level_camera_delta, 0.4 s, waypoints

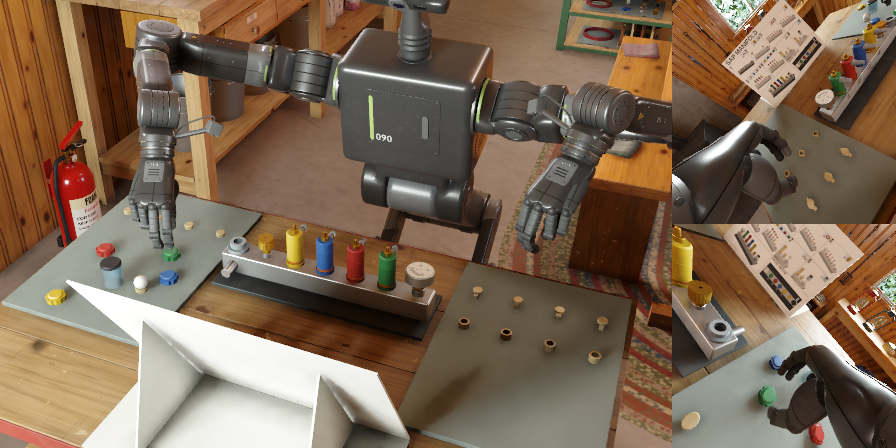R -304 834 1218, 0 100 0, -3 0 -100, 46, tips 15 16 124, 24 77 125, 7 77 125, -10 40 66, -22 39 59. L 320 734 1058, 0 100 0, 70 0 71, 29, tips 15 -25 124, 23 -68 125, 6 -69 125, -10 -40 66, -22 -39 60. Base. Camera 896, 0 56 83, 100 0 0

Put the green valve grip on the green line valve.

R500540500500488500499t500500500m500500500r500500500l500500500 L500500500500500500499t500500500m500500500r500500500l500500500 B500500500
